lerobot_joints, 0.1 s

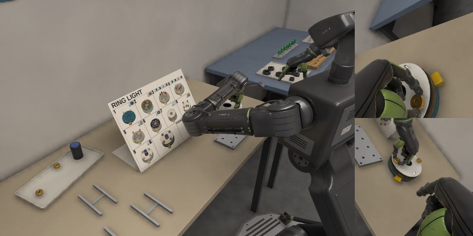R joints 89 85 -66 137 102 -68 10, 328 -231 1040, 0 2 -100, 71 71 1, 72, tips 15 -12 123, 15 105 124, 7 44 75, -10 40 67, -21 39 59. L joints 67 28 -71 113 51 -75 38, 450 -5 907, 1 0 -100, -75 66 -1, 6, tips 7 -32 124, 25 -60 124, 7 -44 71, -10 -40 65, -22 -40 58. Torso joints 384. Base. Camera -372 857 1614, 71 -44 -55, -54 -84 -2
{"right_j1.pos": 89.1, "right_j2.pos": 85.1, "right_j3.pos": -65.8, "right_j4.pos": 137.1, "right_j5.pos": 101.9, "right_j6.pos": -68.5, "right_j7.pos": 9.9, "right_grip.pos": 75, "right_thumb_x.pos": 15.3, "right_thumb_y.pos": -12.0, "right_thumb_z.pos": 123.0, "right_index_x.pos": 14.9, "right_index_y.pos": 105.4, "right_index_z.pos": 123.6, "right_middle_x.pos": 6.6, "right_middle_y.pos": 43.7, "right_middle_z.pos": 74.9, "right_ring_x.pos": -10.3, "right_ring_y.pos": 39.9, "right_ring_z.pos": 66.5, "right_little_x.pos": -21.1, "right_little_y.pos": 38.7, "right_little_z.pos": 59.3, "left_j1.pos": 66.6, "left_j2.pos": 28.4, "left_j3.pos": -70.9, "left_j4.pos": 113.2, "left_j5.pos": 50.7, "left_j6.pos": -74.6, "left_j7.pos": 38.2, "left_grip.pos": 6, "left_thumb_x.pos": 6.8, "left_thumb_y.pos": -31.6, "left_thumb_z.pos": 124.4, "left_index_x.pos": 24.7, "left_index_y.pos": -60.4, "left_index_z.pos": 124.5, "left_middle_x.pos": 6.5, "left_middle_y.pos": -44.3, "left_middle_z.pos": 70.9, "left_ring_x.pos": -10.1, "left_ring_y.pos": -40.5, "left_ring_z.pos": 64.6, "left_little_x.pos": -21.7, "left_little_y.pos": -39.5, "left_little_z.pos": 58.3, "t1.pos": 384.4, "forward.pos": 0.0, "left.pos": 0.0, "turn_left.pos": 0.0}

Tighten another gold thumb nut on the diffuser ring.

{"right_j1.pos": 89.0, "right_j2.pos": 85.1, "right_j3.pos": -65.8, "right_j4.pos": 137.0, "right_j5.pos": 101.9, "right_j6.pos": -68.5, "right_j7.pos": 9.8, "right_grip.pos": 75, "right_thumb_x.pos": 15.8, "right_thumb_y.pos": -12.1, "right_thumb_z.pos": 122.9, "right_index_x.pos": 14.7, "right_index_y.pos": 105.7, "right_index_z.pos": 124.2, "right_middle_x.pos": 6.6, "right_middle_y.pos": 43.7, "right_middle_z.pos": 74.8, "right_ring_x.pos": -10.4, "right_ring_y.pos": 39.9, "right_ring_z.pos": 66.5, "right_little_x.pos": -20.9, "right_little_y.pos": 38.7, "right_little_z.pos": 59.3, "left_j1.pos": 66.7, "left_j2.pos": 28.4, "left_j3.pos": -70.9, "left_j4.pos": 113.0, "left_j5.pos": 50.8, "left_j6.pos": -74.5, "left_j7.pos": 38.0, "left_grip.pos": 0, "left_thumb_x.pos": 3.8, "left_thumb_y.pos": -40.1, "left_thumb_z.pos": 123.9, "left_index_x.pos": 26.6, "left_index_y.pos": -54.5, "left_index_z.pos": 123.5, "left_middle_x.pos": 6.5, "left_middle_y.pos": -44.4, "left_middle_z.pos": 70.7, "left_ring_x.pos": -10.1, "left_ring_y.pos": -40.5, "left_ring_z.pos": 63.8, "left_little_x.pos": -21.4, "left_little_y.pos": -39.5, "left_little_z.pos": 58.0, "t1.pos": 384.4, "forward.pos": -0.1, "left.pos": 0.2, "turn_left.pos": 0.0}
